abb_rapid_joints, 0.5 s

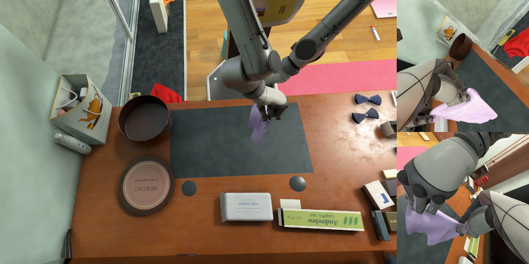R joints 140 38 -146 103 -141 -26 -119, 593 -67 211, 30 4 -95, -1 100 3, 0, tips 17 42 135, 18 58 136, 7 48 68, -11 47 60. L joints 137 30 -130 111 -114 -5 -137, 495 -74 167, 30 -3 -95, 1 100 -3, 0, tips 17 -40 135, 18 -56 136, 7 -49 67, -11 -47 60. Torso joints 608. Camera 882 -266 856, -36 -5 -93, 3 100 -7
T_ROB_R: MoveAbsJ [139.7,38.0,-146.0,102.6,-141.0,-25.5,-118.9], vmax, fine, tool0;
T_ROB_R: g_MoveTo 0.0;
T_ROB_R: Set_thumb [17.1,42.4,135.1];
T_ROB_R: Set_index [18.2,58.0,136.3];
T_ROB_R: Set_middle [7.2,48.4,67.7];
T_ROB_R: Set_ring [-10.6,46.8,60.4];
T_ROB_L: MoveAbsJ [136.7,30.0,-130.1,111.3,-114.2,-5.1,-137.2], vmax, fine, tool0;
T_ROB_L: g_MoveTo 0.0;
T_ROB_L: Set_thumb [16.7,-40.4,135.4];
T_ROB_L: Set_index [18.1,-55.6,135.7];
T_ROB_L: Set_middle [7.1,-49.2,67.0];
T_ROB_L: Set_ring [-11.3,-47.3,59.7];
Set_torso [607.6];

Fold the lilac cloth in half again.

T_ROB_R: MoveAbsJ [139.8,37.9,-146.0,102.6,-141.0,-25.7,-118.7], vmax, fine, tool0;
T_ROB_R: Set_thumb [23.1,86.4,110.1];
T_ROB_R: Set_index [27.0,13.1,108.5];
T_ROB_R: Set_middle [7.2,47.6,68.5];
T_ROB_L: MoveAbsJ [137.0,29.7,-130.5,111.3,-114.2,-5.6,-136.8], vmax, fine, tool0;
T_ROB_L: Set_thumb [19.8,-65.4,125.4];
T_ROB_L: Set_index [22.1,-32.6,125.7];
T_ROB_L: Set_middle [7.1,-49.2,67.3];
T_ROB_L: Set_ring [-11.3,-47.3,59.9];
